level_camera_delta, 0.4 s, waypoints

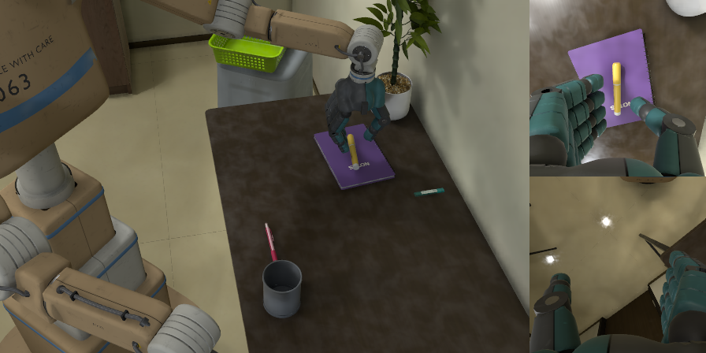R -113 983 398, 0 100 0, 56 0 83, 156, tips 0 -96 181, 43 93 184, 14 93 184, -14 93 184, -43 93 184. L 222 1066 1183, 1 100 0, 100 -1 3, 42, tips 0 35 181, 43 -33 183, 14 -33 183, -14 -33 183, -43 -33 183. Camera 1155, -1 72 69, 100 1 0

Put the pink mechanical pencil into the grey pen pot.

R500500500500500500500 L492477451487533461501t500500500i500499501m500500500r500500500l500500500
